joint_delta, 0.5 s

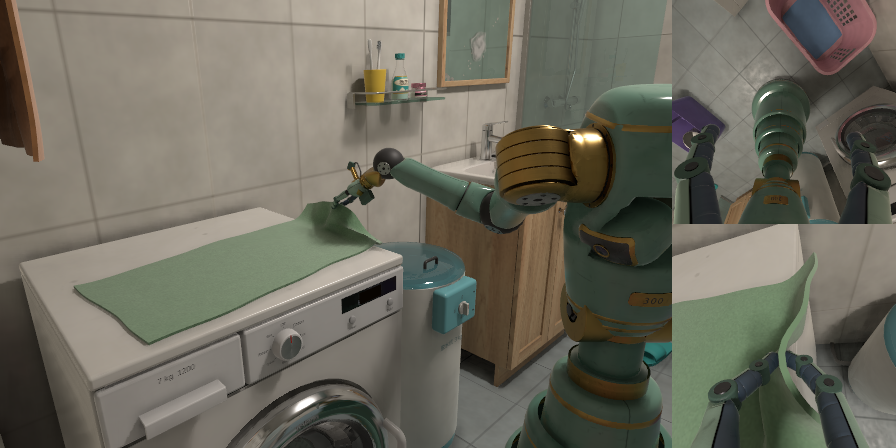R joints -51 -11 118 98 49 -63 118, -344 -476 914, -37 -68 -63, -75 62 -22, 0, tips 0 -8 97, 0 2 98. L joints 100 18 -69 101 -82 111 -4, 358 -3 1022, 0 0 -100, 0 -100 0, 83, tips 0 50 96, 0 -49 97. Torso joints 310. Camera 711 -394 1204, -95 -8 -30, -7 100 -3

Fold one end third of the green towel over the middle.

R514530490531393443498500t500529476i500462457 L497501498502498498500500 T502
